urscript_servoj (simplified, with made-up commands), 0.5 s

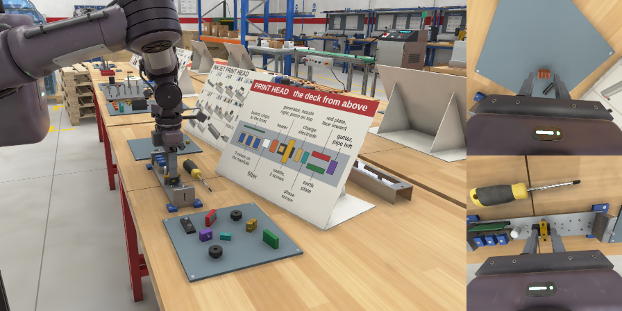R joints 108 23 -114 109 -68 10 -6, 422 -65 949, -1 0 -100, 1 -100 0, 26. L joints 112 49 -125 99 -70 11 79, 493 282 945, 0 0 -100, 85 53 0, 38. Torso joints 755. Base. Camera 230 -995 1329, 35 87 -34, 93 -37 0
right: servoj([1.8786, 0.4016, -1.9964, 1.9034, -1.1951, 0.1720, -0.1036])
right: rq_move(195)
left: servoj([1.9530, 0.8619, -2.1846, 1.7277, -1.2167, 0.1919, 1.3840])
left: rq_move(167)
set_torso([0.755])
set_base([0.000, 0.000, 0.0000])

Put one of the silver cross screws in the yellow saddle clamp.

right: servoj([1.9060, 0.4125, -1.9773, 1.9148, -1.2180, 0.2010, -0.1023])
right: rq_move(219)
left: servoj([1.9534, 0.8630, -2.1846, 1.7290, -1.2167, 0.1913, 1.3844])
set_base([0.000, 0.000, -0.0002])
